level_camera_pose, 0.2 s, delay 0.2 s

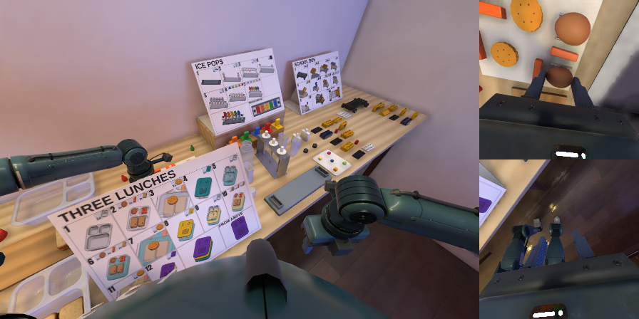R 192 456 160, 0 100 0, 100 0 8, 50. L -294 537 359, 0 100 0, 55 0 -83, 50. Base. Head 6 45. Camera 579, 0 70 71, 100 0 0
R548614290500600500600500508050 L427634340500600500555500417050 B500500500 E500500

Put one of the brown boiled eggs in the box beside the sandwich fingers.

L426612339500600500557500418045
